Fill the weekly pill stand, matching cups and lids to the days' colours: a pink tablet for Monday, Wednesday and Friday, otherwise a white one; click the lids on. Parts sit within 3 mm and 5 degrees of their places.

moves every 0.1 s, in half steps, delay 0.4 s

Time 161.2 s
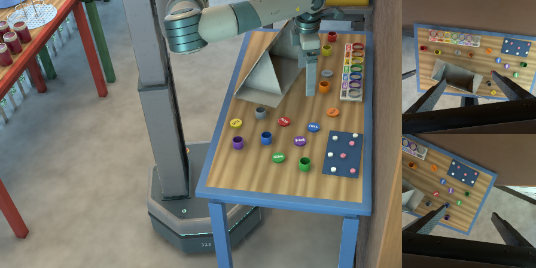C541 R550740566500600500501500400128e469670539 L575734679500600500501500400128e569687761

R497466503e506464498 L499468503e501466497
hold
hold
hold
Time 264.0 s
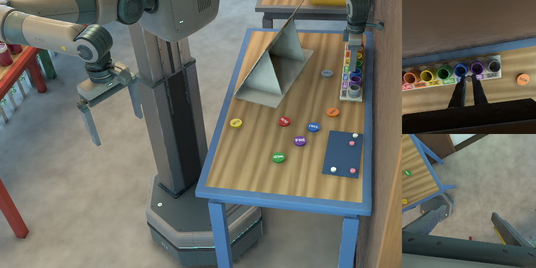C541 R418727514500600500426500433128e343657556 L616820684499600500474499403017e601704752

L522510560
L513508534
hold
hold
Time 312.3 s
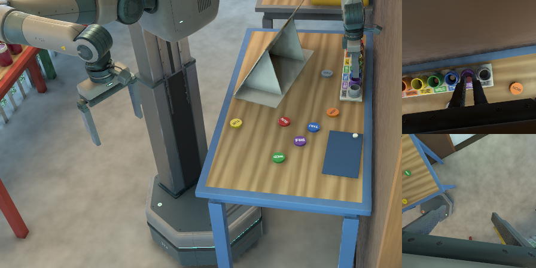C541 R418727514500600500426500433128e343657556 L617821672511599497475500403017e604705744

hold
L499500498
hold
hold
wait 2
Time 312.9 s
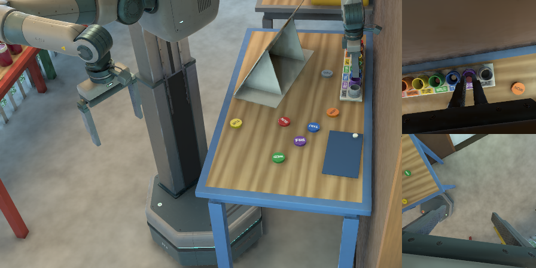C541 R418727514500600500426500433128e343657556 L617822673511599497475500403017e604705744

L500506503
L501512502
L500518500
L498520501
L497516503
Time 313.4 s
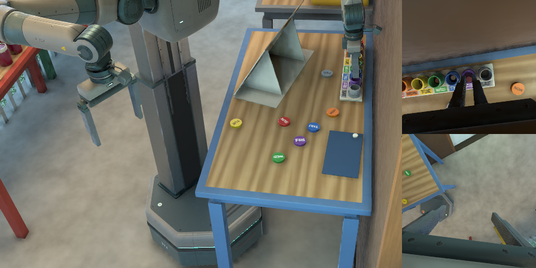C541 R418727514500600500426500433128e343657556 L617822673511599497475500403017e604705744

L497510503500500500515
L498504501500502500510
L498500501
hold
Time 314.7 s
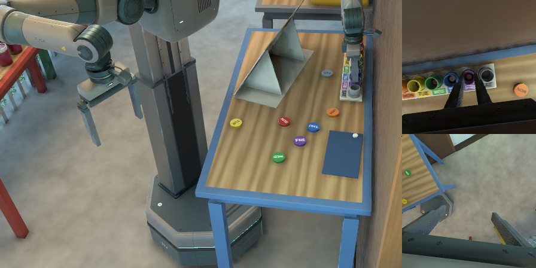C541 R418727514500600500426500433128e343657556 L617826673511599497474500403027e605707742

L473504374
L469512370500500500504
L468514365
L464514361e505526360
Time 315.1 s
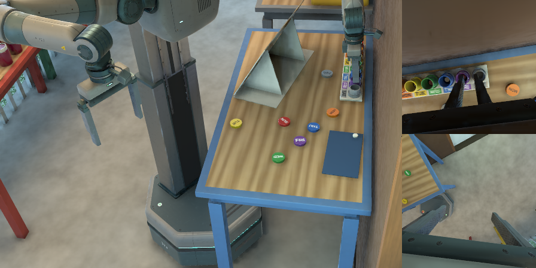C541 R418727514500600500426500433128e343657556 L615822666511599497474500403027e606706737

L464514361e498524358
L464512361e491524361
L467512364e483526365
L468514368e477526370
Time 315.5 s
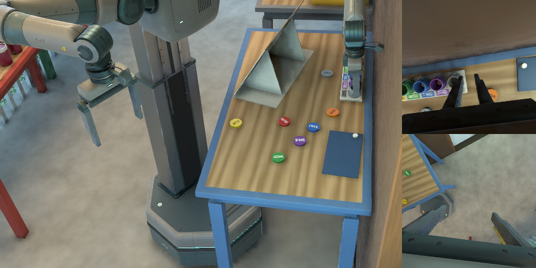C541 R418727514500600500426500433128e343657556 L611824645511599497474500403031e610710717

L471518381
L476522397
L484524428
L490526457
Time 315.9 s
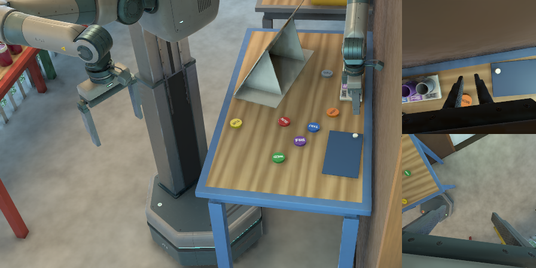C541 R418727514500600500426500433128e343657556 L606826623511599497474500403031e609714695

L496520480
hold
hold
hold
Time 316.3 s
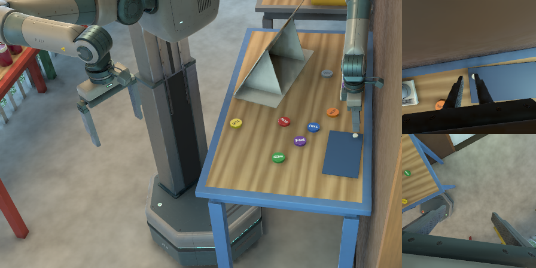C541 R417727514500600500426500433128e343657556 L603829606511599498474501403031e605718678

hold
L498506504
L498512504
L498516504
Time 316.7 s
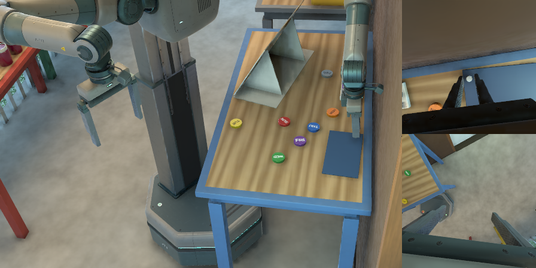C541 R417727514500600500426500433128e343657556 L602832602511599497474500403031e604720676

L498516504
L498514504
hold
L500504503
hold
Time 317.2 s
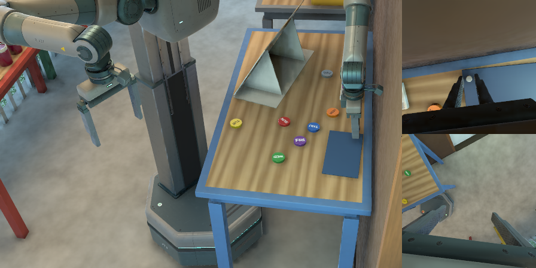C541 R417727514500600500426500433128e343657556 L602834602511599497474500403031e604721675

L500500503500500500470
L500498503
hold
hold
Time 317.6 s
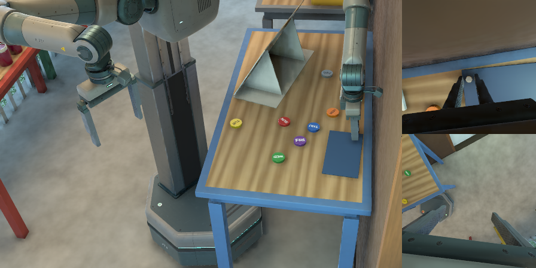C541 R417727514500600500426500433128e343657556 L601836602511599497474500403031e603722675

hold
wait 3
L501498504
hold
hold
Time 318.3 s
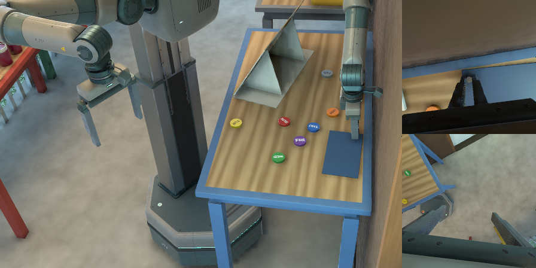C541 R417727514500600500426500433128e343657556 L601836602511599497474500403016e603722675

hold
L501488504
L502476512
L506462532
L511452556
L518450587
L524450610
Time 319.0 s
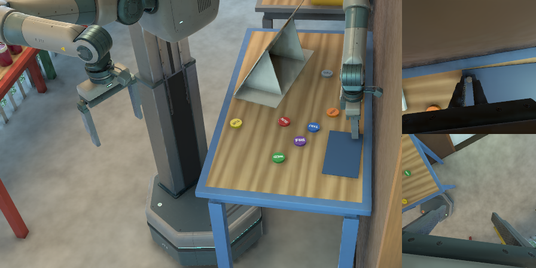C541 R417727514500600500426500433128e343657556 L601836603511599497474500403017e603722675

L527456629
L528462636
L526468640e513464630
L525474641e506466631
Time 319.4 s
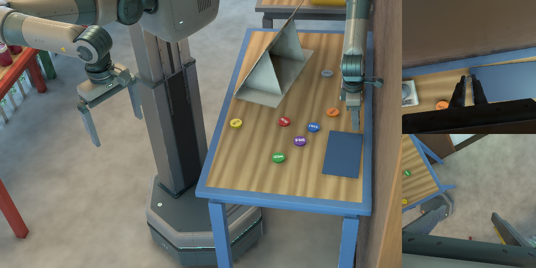C541 R417727514500600500426500433128e343657556 L603830608512599497474500404017e607717683

L520476639e497472628
L521480634e492472627
L519486620
L518498602
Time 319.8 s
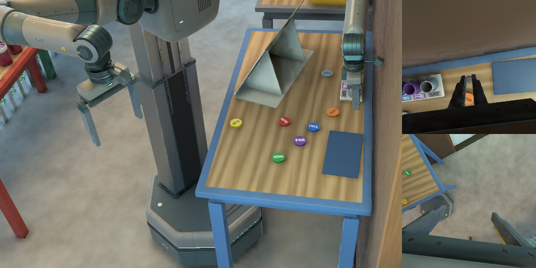C541 R418727514500600500426500433128e343657556 L607823630512599497474500403016e610711704

L512506571
L508512543
L502512522
hold
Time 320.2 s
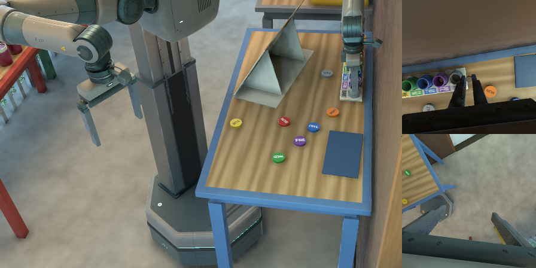C541 R418727514500600500426500433128e343657556 L611820651511599497474500404016e609707725

hold
hold
L500498503
hold
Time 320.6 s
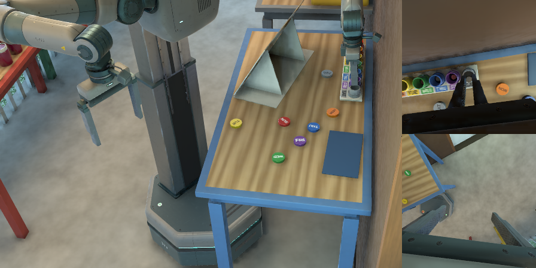C541 R418727514500600500426500433128e343657556 L613821660511599497474500404016e608706732

hold
L500506500
L502514499
L500520500
L501520502
L500514503
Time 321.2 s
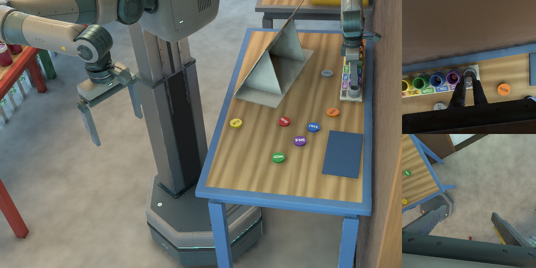C541 R418727514500600500426500433128e343657556 L613822661511599497474500403016e608706733

L500508503499500498515
L500504503499500498510
hold
hold
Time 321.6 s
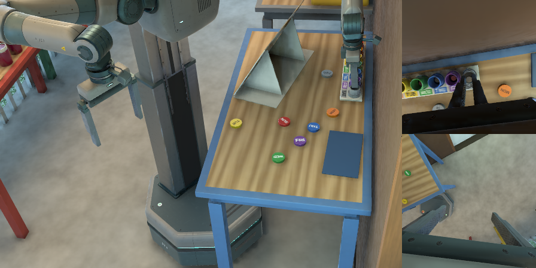C541 R418727514500600500426500433128e343657556 L613824660511599497474500403016e608708731

hold
hold
hold
L496490501500498500500
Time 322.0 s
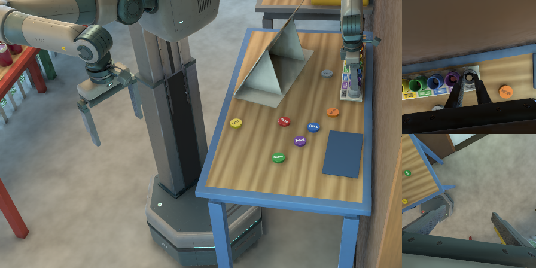C541 R418727514500600500426500433128e343657556 L613826660512599497474500403026e608708731

L489482499
L471476490500492500500
L449478483500486500500
L423486471499478498500
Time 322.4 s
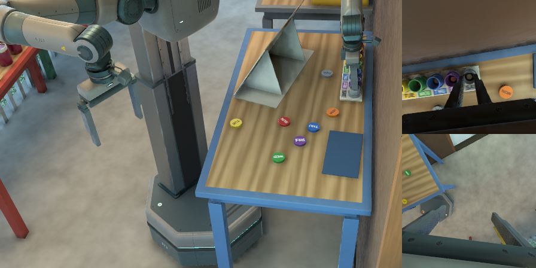C541 R418727514500600500426500433128e343657556 L613826660512599497474500403026e608708731

L400494461499470496500e509518443
L386504455499466496500
L378510451499462496500
L376512455500458494500
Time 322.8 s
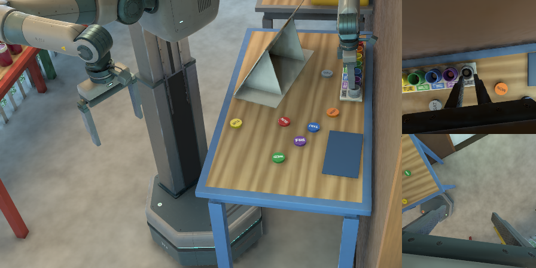C541 R418727514500600500426500433128e343657556 L608823659512599497479500402026e608708731

L376512458500456494532
L383510460499454493500
L387510459501454492500e483564386
L383512454501456492500e474568376
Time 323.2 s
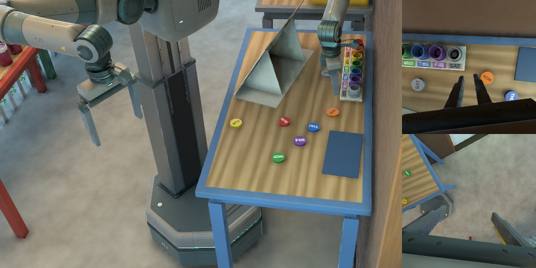C541 R418727514500600500426500433128e343657556 L591823651515599500497500400026e609712721

L376514452502460493500e464572371
L369512450500464494500e452574368
L371512452502466496500e446572373
L383516454502472496500
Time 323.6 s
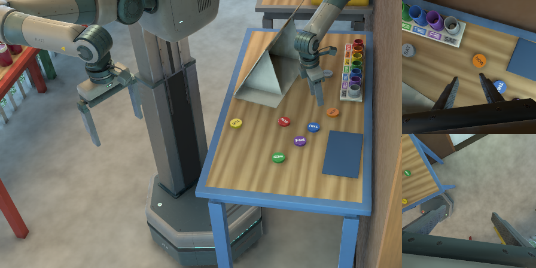C541 R417727514500600500426500433128e343657556 L572825644518598504522500403058e608722704

L403522462500476497500
L431524474500484497500
L460524484499490498500
hold
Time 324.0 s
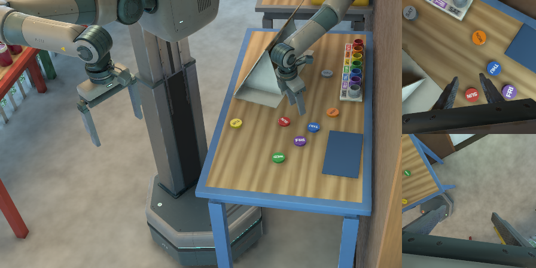C541 R417727514500600500426500433128e343657556 L552827636520598509541500409058e602734684

hold
L498502501
hold
hold
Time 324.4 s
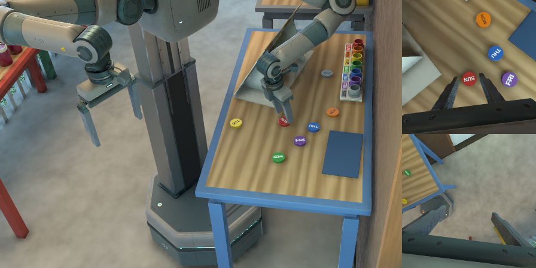C541 R417727514500600500426500433128e343657556 L541831631521597512550500413058e594742671

L500508503
L500516503
L500522503
L497522503
L497516503
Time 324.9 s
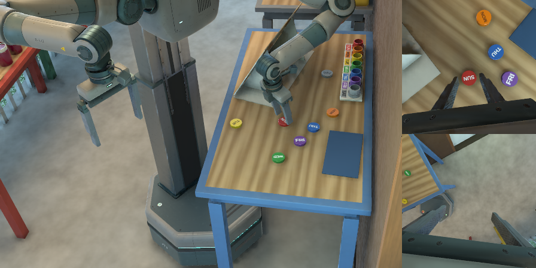C541 R417727514500600500426500433128e343657556 L541832631521597511550500413058e593743671

L500510503
hold
L500502503
hold
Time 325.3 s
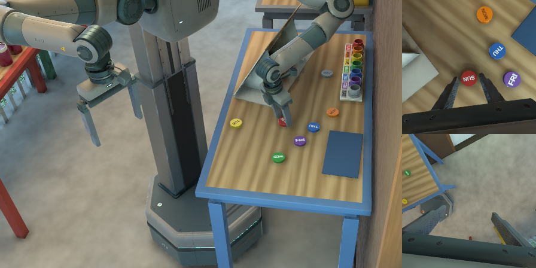C541 R417727514500600500426500433128e343657556 L541835631520597512550500413058e592745671

L500500503500500500477
hold
L503500503
hold
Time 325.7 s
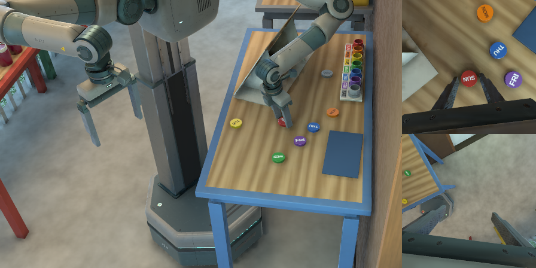C541 R417727514500600500426500433128e343657556 L541837631521597511550500413058e592746671

hold
L500500503
hold
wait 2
L501490504
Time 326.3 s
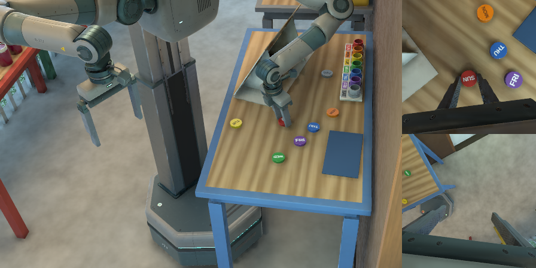C541 R417727514500600500426500433128e343657556 L541837631521597512550500413045e592746671

L506478508
L530464517
L554456527500498500500
L583456546
L603460560
L611466576
L610472588e549434626
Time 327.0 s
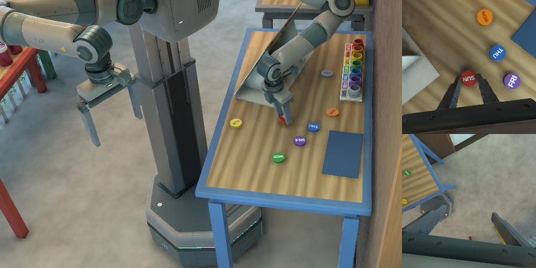C541 R417727514500600500426500433128e343657556 L543833632521597511550500413045e593744672

L605474594e540434631
L599476600e529436635
L595478603e519440638
L593480610e509442641
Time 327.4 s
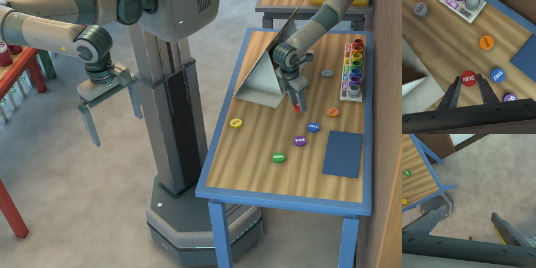C541 R418727514500600500426500433128e343657556 L559827641520597512550500414045e602735687

L591482614e500442646
L587484620
L587484623
L587482623
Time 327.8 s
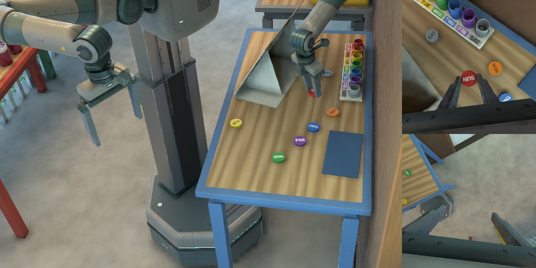C541 R417727514500600500426500433128e343657556 L574824657520597512550500414045e607725708

L586484621
L582488622
L580492621
L580494621
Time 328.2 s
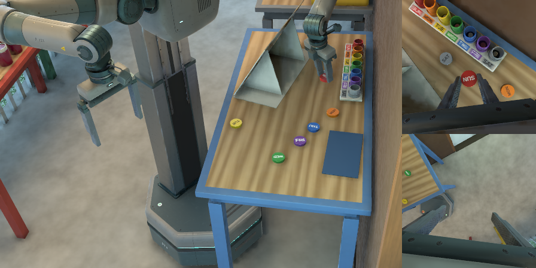C541 R418727514500600500426500433128e343657556 L589821676520597512550500414045e606716733

L583492618
L585490617
L588492617
L589496616
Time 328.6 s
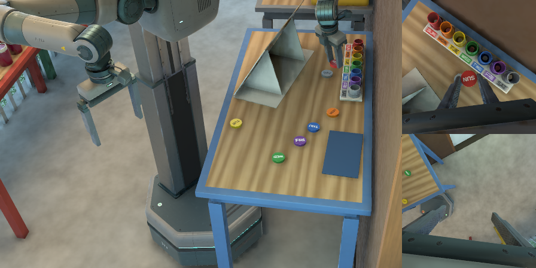C541 R418727514500600500426500433128e343657556 L602820694520597512550500414045e599708754

L589498619
L588500617
L580504608
L571508594
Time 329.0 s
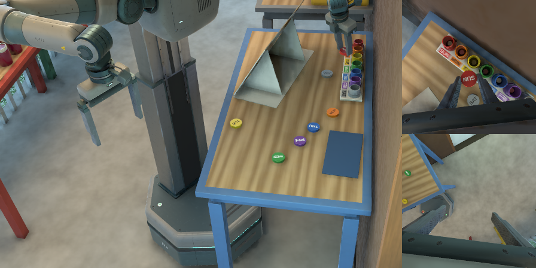C541 R418727514500600500426500433128e343657556 L614819711520597512550500414045e590702770

L552512568
L533516545
L516512523
L506508510
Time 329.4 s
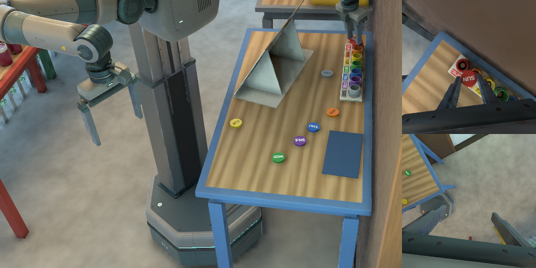C541 R418727514500600500426500433128e343657556 L629819731520597512550500414045e584698778

L501502504
hold
hold
hold
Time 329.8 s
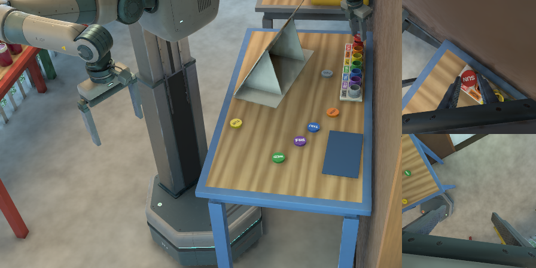C541 R418727514500600500426500433128e343657556 L635822738520597512550500414045e583697779

hold
L499498498
L497498497
hold
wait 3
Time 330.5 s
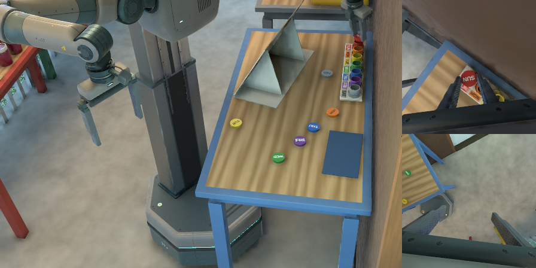C541 R418727514500600500426500433128e343657556 L635822738520597512550500414045e584698778

L497504500
L497508500
L497514500
L497518500
L498520501
L498520501
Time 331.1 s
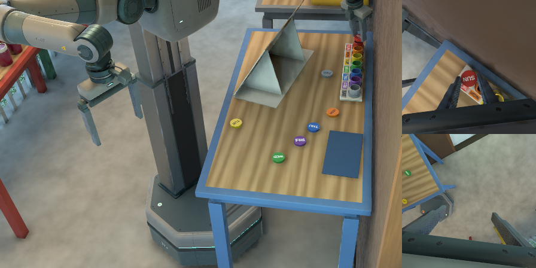C541 R418727514500600500426500433128e343657556 L635822738520597512550500414045e584698778

L498518501
L498516501
L498512501
L498512501
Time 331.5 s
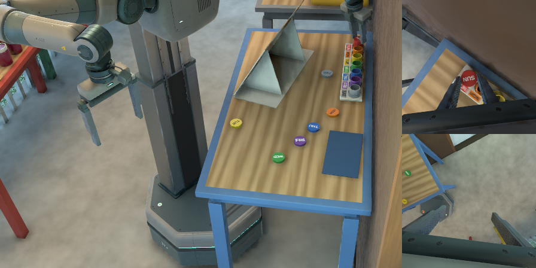C541 R418727514500600500426500433128e343657556 L634825738520597512550500414045e585699777

L500506500
L500502500498502501515
L500500500498502501514
hold
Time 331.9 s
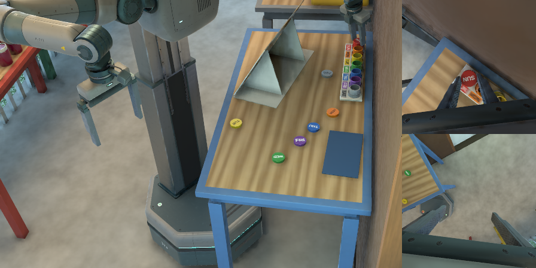C541 R417727514500600500426500433128e343657556 L634827738520597512551500414045e586699776

hold
hold
hold
hold
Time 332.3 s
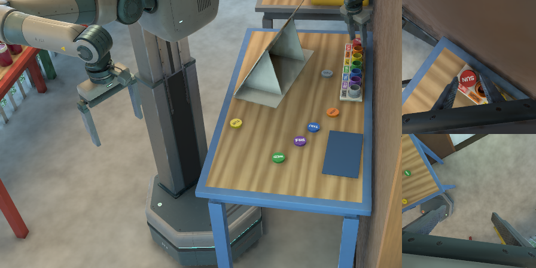C541 R418727514500600500426500433128e343657556 L634828737520597512550500413060e586700775

hold
L497486497
L492472491
L481454471
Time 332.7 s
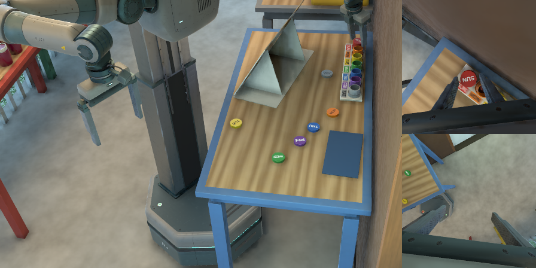C541 R418727514500600500426500433128e343657556 L634827738520597512550500413059e586699776

L469444445
L459446417
L451454392
L444470380
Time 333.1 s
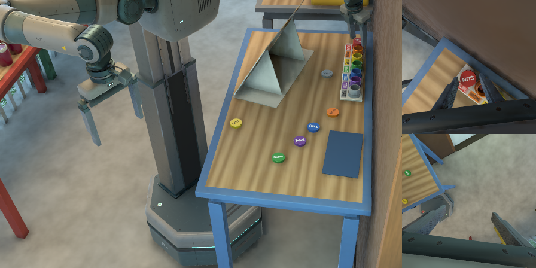C541 R418727514500600500426500433128e343657556 L634826737520597512550500413059e585699776

L441484374
L438498370
L436506368
L433512368e557546400
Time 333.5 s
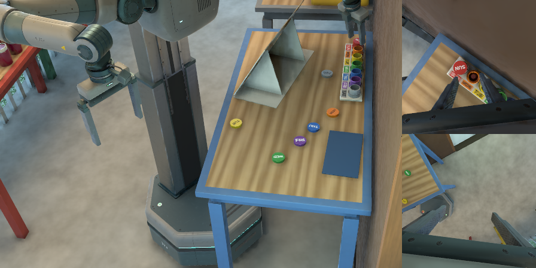C541 R417727514500600500426500433128e343657556 L629818726521597511550500413059e585698776

L435514369e555544394
L435516369e553546385
L436518368e548550376
L435520367e543552370
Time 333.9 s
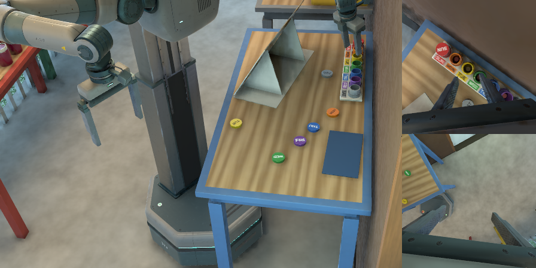C541 R418727514500600500426500433128e343657556 L620817705521597512550500413059e593703766

L435522367e535554364
L433522371e528552362
L435524372
L435526372
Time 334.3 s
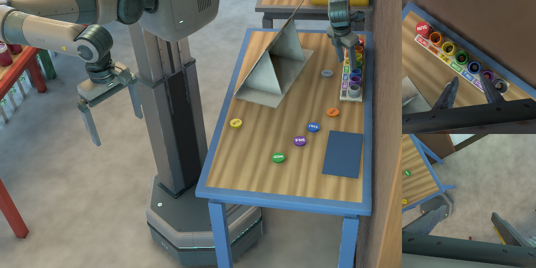C541 R418727514500600500426500433128e343657556 L611819687521597512550500413059e601711749

L436530371
L445536382
L455538397
L468536425
